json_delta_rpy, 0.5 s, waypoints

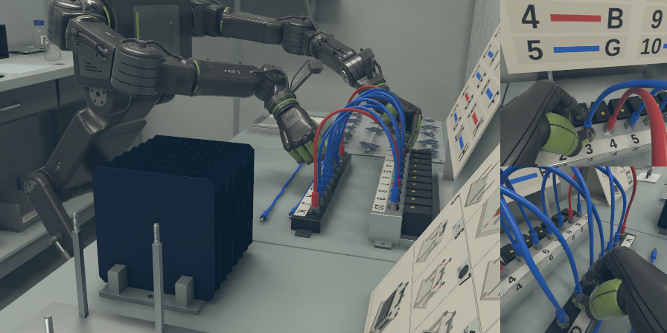R 633 -72 55, 52 30 -80, 53 -85 3, 0, tips 16 39 124, 17 58 126, 6 45 63, -10 43 55, -22 42 50. L 738 48 81, 25 -60 -76, -93 -37 -1, 0, tips 16 -38 123, 17 -57 126, 6 -45 63, -10 -43 56, -22 -42 51. Base. Camera 1102 -1060 391, -53 79 -31, 83 56 2

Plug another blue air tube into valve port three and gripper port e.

{"right": {"position": {"x": 0.5, "y": 0.7, "z": -4.4}, "rotation": {"roll": -0.2, "pitch": 1.0, "yaw": 0.2}, "thumb": {"thumb_x": 3.4, "thumb_y": 33.5, "thumb_z": -17.8}, "index": {"index_x": 5.7, "index_y": -35.0, "index_z": -19.9}, "middle": {"middle_x": 0.0, "middle_y": 0.0, "middle_z": 0.1}, "ring": {"ring_x": -0.9, "ring_y": -0.1, "ring_z": 0.1}, "little": {"little_x": 0.3, "little_y": 0.0, "little_z": -0.1}}, "left": {"position": {"x": -0.2, "y": 0.6, "z": -5.7}, "rotation": {"roll": 0.6, "pitch": 0.9, "yaw": 0.1}, "thumb": {"thumb_x": 4.7, "thumb_y": -32.9, "thumb_z": -17.1}, "index": {"index_x": 5.9, "index_y": 34.3, "index_z": -19.7}, "middle": {"middle_x": 0.0, "middle_y": 0.0, "middle_z": -0.1}, "ring": {"ring_x": -0.1, "ring_y": -0.1, "ring_z": -0.4}, "little": {"little_x": 0.6, "little_y": 0.7, "little_z": 0.2}}, "base": {"forward": 0.0, "left": 0.1, "turn_left": 0.0}}
